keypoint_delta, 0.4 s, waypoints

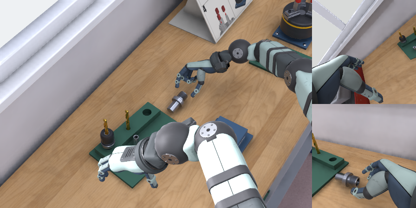R 73 1187 1039, -43 74 -52, -77 0 64, 30, tips 13 10 104, 13 68 105, 5 36 63, -8 34 56. L -64 882 545, 0 100 0, 94 0 -35, 81, tips 13 10 103, 18 -89 104, 3 -89 105, -11 -90 102. Base. Camera 1229, -1 77 64, 100 1 0

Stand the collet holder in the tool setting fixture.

R493515486503500498496500504t500499500i500500500m500500500r499500500 L500500500 B500500500
